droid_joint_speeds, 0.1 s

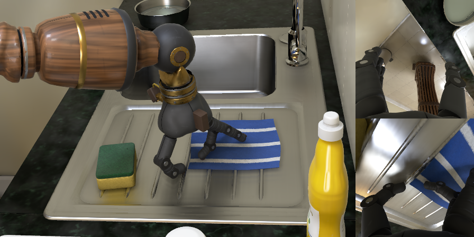R joints 10 32 63 34 -73 -17, 482 -524 3, 8 0 -100, 100 5 8, 34, tips 0 -27 129, 23 103 129, 0 25 131, -23 103 129. L joints 48 0 52 0 -100 90, 699 237 210, 0 0 -100, 0 -100 0, 126, tips 0 76 145, 23 -74 147, 0 -74 147, -23 -74 147. Torso joints 919. Camera 5 -1208 603, 48 71 -51, 79 -60 -10

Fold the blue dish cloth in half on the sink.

[0.03, -0.02, -0.07, -0.01, 0.03, -0.03, 0.73, 0.000, 0.000, 0.000, 0.000, 0.000, 0.000, 0.000, 0.000, 0.000, 0.000, 0.000, 0.000, 0.00, 0.00, 0.00, 0.00, 0.00, 0.00, 0.00, 0.000, 0.000, 0.000, 0.000, 0.000, 0.000, 0.000, 0.000, 0.000, 0.000, 0.000, 0.000, 0.000]
